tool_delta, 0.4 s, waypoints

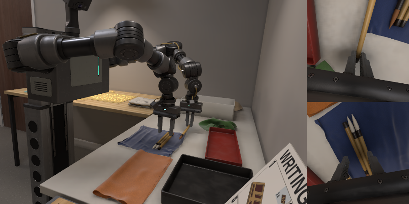R 71 323 861, 0 100 0, -85 0 52, 45. L 208 340 1028, 0 100 0, -92 0 38, 11. Base. Camera 1161, 1 22 98, 100 -5 0

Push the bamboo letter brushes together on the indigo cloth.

R507494494500500517497 L504505500500500500495 B500500500
